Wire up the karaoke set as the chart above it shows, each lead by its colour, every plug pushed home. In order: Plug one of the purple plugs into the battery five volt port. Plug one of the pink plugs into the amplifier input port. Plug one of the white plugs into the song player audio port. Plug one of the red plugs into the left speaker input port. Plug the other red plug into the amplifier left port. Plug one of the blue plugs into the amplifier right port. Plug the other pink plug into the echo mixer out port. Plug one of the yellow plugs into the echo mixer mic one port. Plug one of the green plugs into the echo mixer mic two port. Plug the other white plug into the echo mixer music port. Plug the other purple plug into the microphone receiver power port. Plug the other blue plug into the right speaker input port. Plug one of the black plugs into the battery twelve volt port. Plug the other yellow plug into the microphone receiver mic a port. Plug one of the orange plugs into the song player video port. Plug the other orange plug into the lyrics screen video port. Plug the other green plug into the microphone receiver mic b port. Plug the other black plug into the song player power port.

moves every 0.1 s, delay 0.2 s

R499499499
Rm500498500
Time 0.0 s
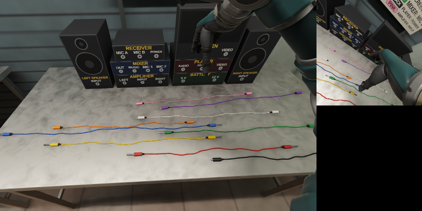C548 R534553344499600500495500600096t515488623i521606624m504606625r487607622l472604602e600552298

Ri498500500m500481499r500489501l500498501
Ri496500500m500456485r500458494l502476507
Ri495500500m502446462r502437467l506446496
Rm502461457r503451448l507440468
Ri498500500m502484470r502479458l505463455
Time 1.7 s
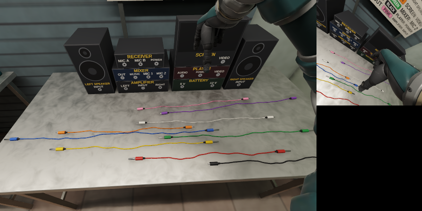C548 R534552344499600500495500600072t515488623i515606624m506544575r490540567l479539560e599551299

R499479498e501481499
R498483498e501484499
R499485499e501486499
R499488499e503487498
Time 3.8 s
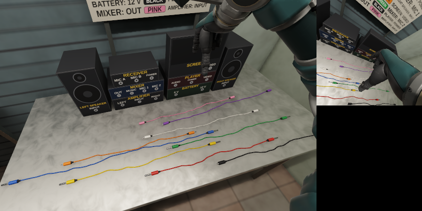C548 R534554344500600500495500600072t515488623i515606624m506544575r490540567l479539560e598553297

B513543460
B510533469
B506522479
B502510491
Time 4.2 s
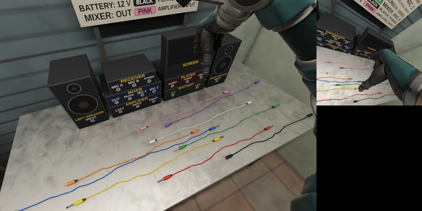C548 R535554344500600500495500600072t515488623i515606624m506544575r490540567l479539560e600553297

hold
hold
hold
hold
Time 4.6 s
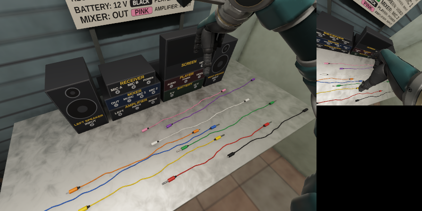C548 R535554344499600500495500600072t515488623i515606624m506544575r490540567l479539560e601553298

hold
hold
hold
hold
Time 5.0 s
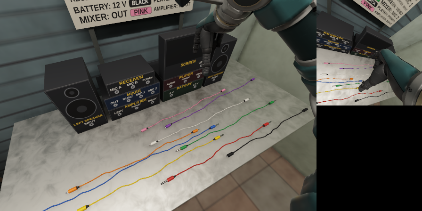C548 R534554344500600500495500600072t515488623i515606624m506544575r490540567l479539560e600552298

hold
R498500501501500500500
R496502504503501500500
R494504508505502501500e503499497
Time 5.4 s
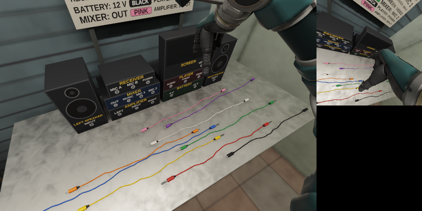C548 R534554344499600500495500600072t515488623i515606624m506544575r490540567l479539560e600553298

R493505513508503501500e506497495
R493506516510503501500e505496495
R491508519512503501500e506498495
R490510521515502502500e507497493
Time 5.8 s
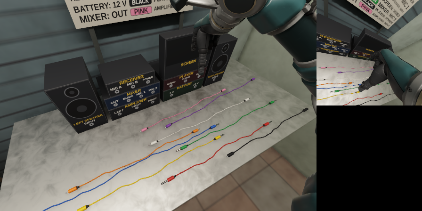C548 R532556349499600509498491600072t515488623i515606624m506544575r490540567l479539560e601551297

R489511521516500502500e509499492
R487512519517497502500e509497491
R485515517518495502500e510496490
R483518513517492502500e510498490
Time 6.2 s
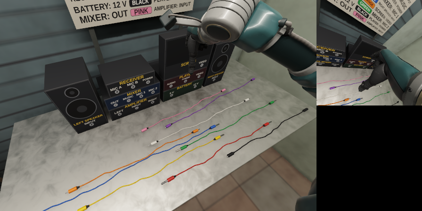C548 R528560360497595530500470595072t515488623i515606624m506544575r490540567l479539560e604550295

R481521507516488502500e510498489
R479525501514484503500e512498487
R478528498511483506500e511499488
R480528499507483510500e509502490
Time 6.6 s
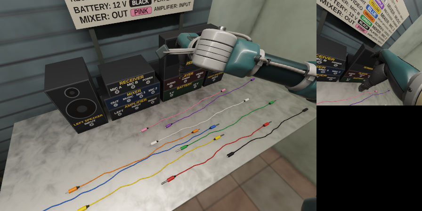C548 R521568366488585551488448584072t515488623i515606624m506544575r490540567l479539560e607548291

R484528502503483513500e506502492
R488530504499484513500e507503493
R493535502495485512500e505506495
R499540498491485510500e505505495
